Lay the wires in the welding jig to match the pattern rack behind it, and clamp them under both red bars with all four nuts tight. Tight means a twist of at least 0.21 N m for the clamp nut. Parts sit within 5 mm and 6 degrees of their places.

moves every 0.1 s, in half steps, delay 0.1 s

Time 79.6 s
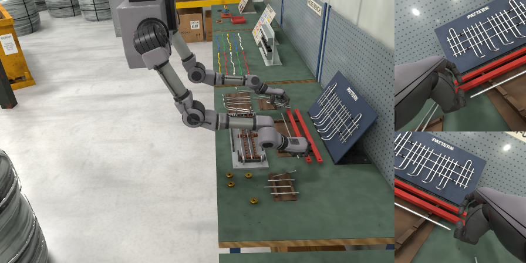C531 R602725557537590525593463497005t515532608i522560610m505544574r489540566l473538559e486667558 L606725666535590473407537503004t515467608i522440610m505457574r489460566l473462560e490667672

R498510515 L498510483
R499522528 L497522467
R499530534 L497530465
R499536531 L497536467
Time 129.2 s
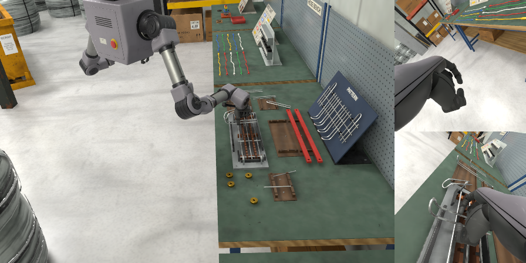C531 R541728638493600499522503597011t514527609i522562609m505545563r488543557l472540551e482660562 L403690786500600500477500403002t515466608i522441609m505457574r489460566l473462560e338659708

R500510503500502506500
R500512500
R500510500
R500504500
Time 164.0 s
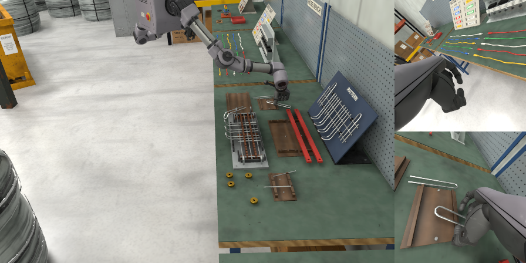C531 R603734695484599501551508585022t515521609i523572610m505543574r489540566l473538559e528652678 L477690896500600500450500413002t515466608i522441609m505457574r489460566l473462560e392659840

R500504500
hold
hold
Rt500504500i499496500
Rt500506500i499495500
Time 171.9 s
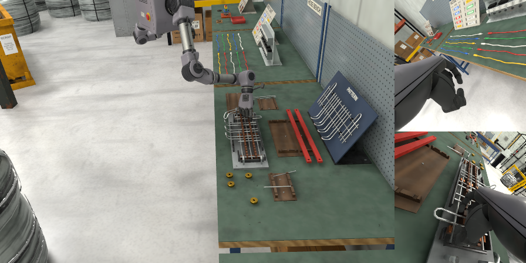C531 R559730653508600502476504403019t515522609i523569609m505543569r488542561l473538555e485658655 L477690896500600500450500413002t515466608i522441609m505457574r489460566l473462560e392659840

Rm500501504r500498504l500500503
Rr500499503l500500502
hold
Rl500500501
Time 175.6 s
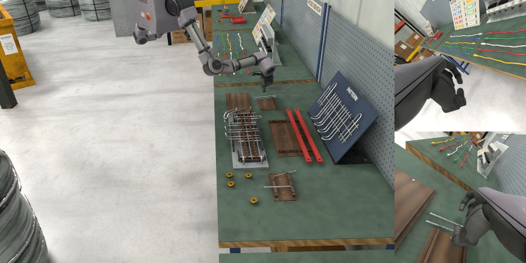C531 R589726726500600501515499599022t516521608i523572610m505543574r489540566l473538560e512663680 L477690896500600500450500413002t515466608i522441609m505457574r489460566l473462560e392659840

R500500497
hold
R500510500
R500530500
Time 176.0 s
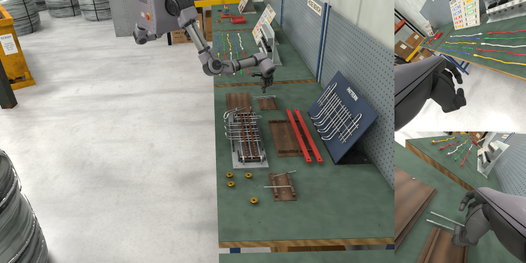C531 R589726726500600500515500599022t516521608i523572610m505543574r489540566l473538560e512663680 L477690896500600500450500413002t515466608i522441609m505457574r489460566l473462560e392659840

R499544499
R499544499
R500534500
R500524500
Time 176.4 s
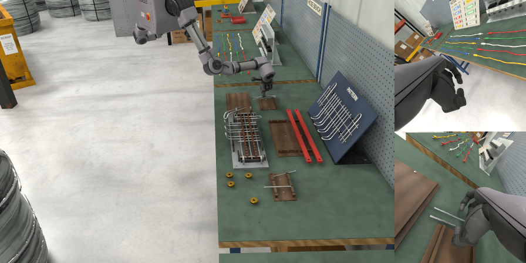C531 R589734726500600501515499599022t516521608i523572610m505543574r489540566l473538560e513664684 L477690896500600500450500413002t515466608i522441609m505457574r489460566l473462560e392659840

R500516500
R501512501
R501508504
R500508508
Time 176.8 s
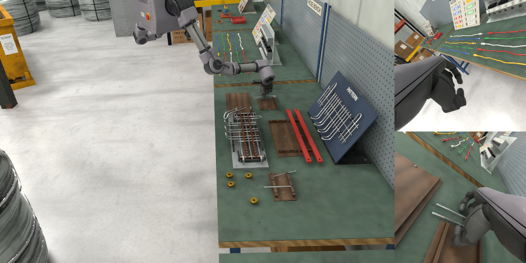C531 R589738726500600500515500599022t516521607i523572610m505543574r489540566l473538560e513664686 L477690896500600500450500413002t515466608i522441609m505457574r489460566l473462560e392659840

R498508513500500500500t499500501
R497508517t499499502
R495508515
R495508510t499500502
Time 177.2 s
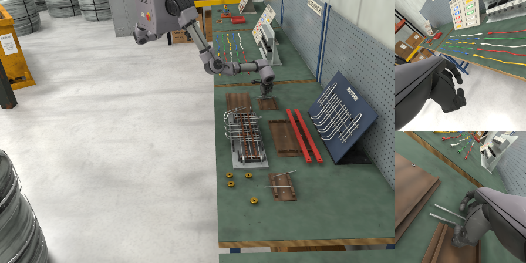C531 R589738728500600500515500599022t516521608i523572610m505543574r489540566l473538560e513664688 L477690896500600500450500413002t515466608i522441609m505457574r489460566l473462560e392659840

Rt499500502
hold
hold
Rt500503501i500497500
R497504500t500505500i499495500
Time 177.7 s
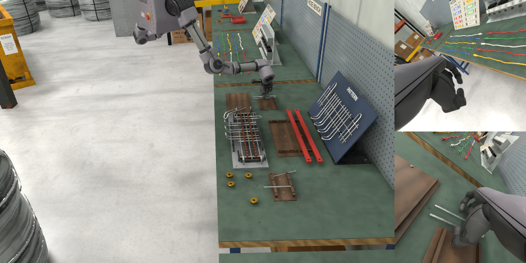C531 R589738729500600499515501599022t515520608i523572610m505543574r489540566l473538560e513664688 L477690896500600500450500413002t515466608i522441609m505457574r489460566l473462560e392659840

R497502500
Ri499495500
Ri499495500
Rt500501500i499495500
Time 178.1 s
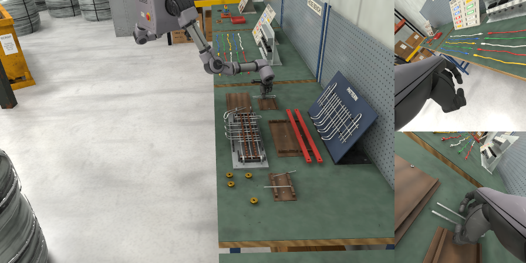C531 R589738729500600500515500599015t515525608i523566610m505543574r489540566l473538560e513664688 L477690896500600500450500413002t515466608i522441609m505457574r489460566l473462560e392659840

Rt500502500i499495500
Rt500503500i499495500
Rt501500499i500499499
Rt501503499i500497498m500500498r500500498l500500498
R499502499t501504498m500500497r500500497
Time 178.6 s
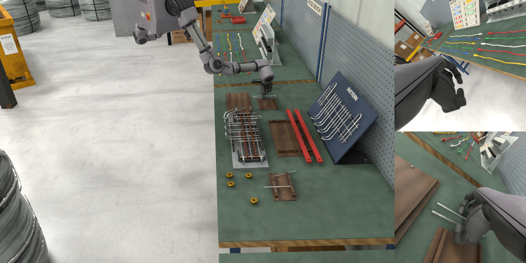C531 R589738729500600500515500599013t515525608i522562609m505544574r489540566l473538559e513664688 L477690896500600500450500413002t515466608i522441609m505457574r489460566l473462560e392659840

Rt501505499i500496499m500500497l500500497
R499502501i500495498m500500497r500500497
Rm500500497r500500497l500500498
Rm500500497l500500498
Rm500500497r500500497l500500498
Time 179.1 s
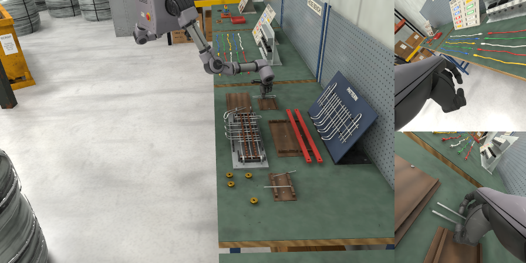C531 R589738729500600500515500599012t515526609i522562610m505544569r489540561l473538556e513664688 L477690896500600500450500413002t515466608i522441609m505457574r489460566l473462560e392659840

hold
Rm500500497r500501498l500501498
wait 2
R500502503t500504498m500501499r500501499l500501499
R500502506
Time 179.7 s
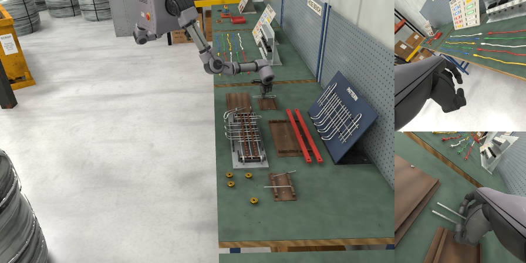C531 R589738729500600500515500599012t515526609i522562610m505544565r488541558l473539553e513664688 L477690896500600500450500413002t515466608i522441609m505457574r489460566l473462560e392659840

R500502508
R500502511
hold
Rt501503499i500497499
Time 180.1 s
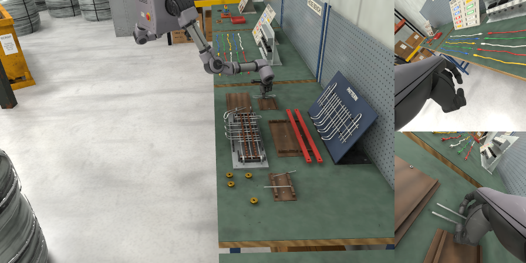C531 R589738730500600500515500599012t514526609i522562610m505545564r488542557l472539552e513665689 L477690896500600500450500413002t515466608i522441609m505457574r489460566l473462560e392659840

Rt501501500i500499500
Rt500499500i500501500
hold
Rt500498500i500501500
Ri500502500
Rt500496500i500503500
R500500500t500496500i500503500
Rt500496500
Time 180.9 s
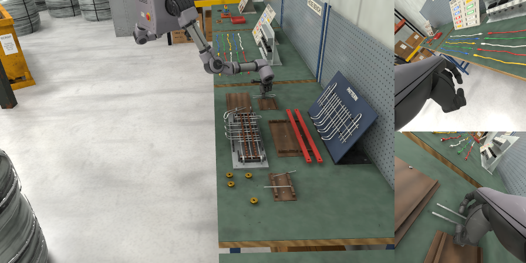C531 R589738730500600500515500599017t514523608i523565610m505545564r488542557l472539552e513665690 L477690896500600500450500413002t515466608i522441609m505457574r489460566l473462560e392659840

Rt500498500
Rt500501500
R500502500
R500504500
hold
R500504500
